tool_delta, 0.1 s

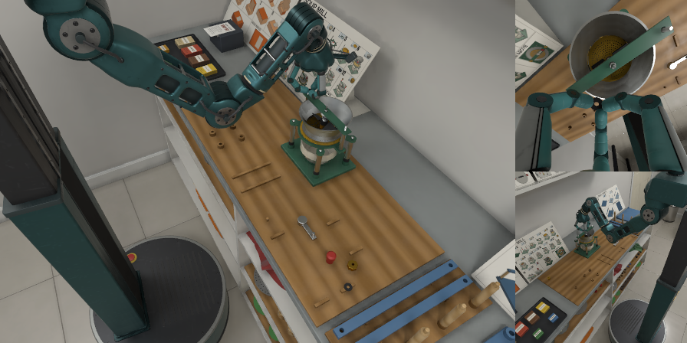R 145 623 821, 0 100 0, -60 0 -80, 12, tips 0 -21 137, 9 5 136, -9 5 136. Base. Camera 864, 0 76 65, 100 0 0

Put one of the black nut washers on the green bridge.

R477471493500500492488t500506496i496496496m503498498 B500500500
